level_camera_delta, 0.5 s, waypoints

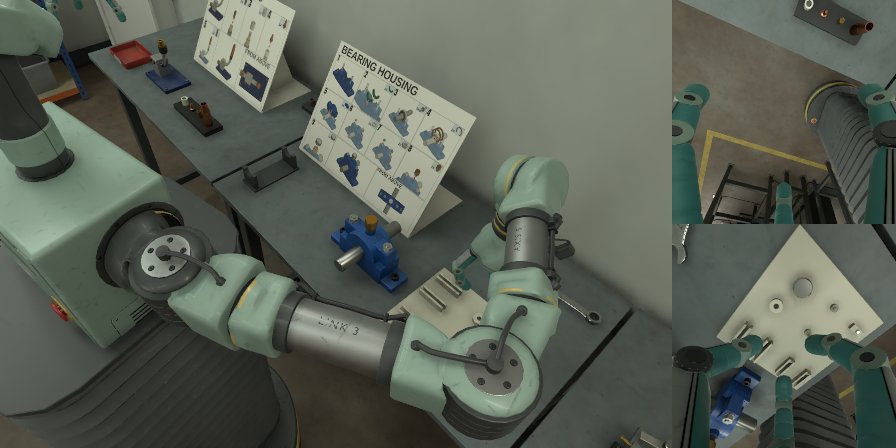R 260 653 440, -1 100 0, -62 0 -78, 46, tips 0 -31 146, 27 16 147, -27 15 147. L -584 467 1064, 0 100 0, 100 0 4, 142, tips 0 82 147, 71 -41 147, -71 -41 147. Base. Camera 792, 0 75 67, 100 0 0

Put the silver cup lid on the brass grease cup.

R547573460499483500499t500500500i499499500m500500500 L500500500 B500500500
